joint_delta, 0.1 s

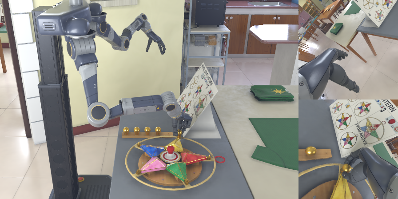R joints 59 40 -75 79 63 -62 -44, 516 -208 854, 1 0 -100, 64 77 1, 22, tips 15 28 124, 24 65 126, 6 65 125, -11 43 56, -22 41 51. L joints 63 62 1 43 37 -102 -80, 420 631 999, -1 0 -100, -90 43 0, 96, tips 15 12 123, 21 -106 124, 4 -106 125, -13 -107 122, -28 -104 102. Torso joints 649. Base. Camera 352 -1539 1650, 1 90 -43, 100 -1 1

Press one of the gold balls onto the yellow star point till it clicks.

R500496499494500504494485t502516495i498489497m500492497r500500500l500500500 L500500500499500500500500 B500500500
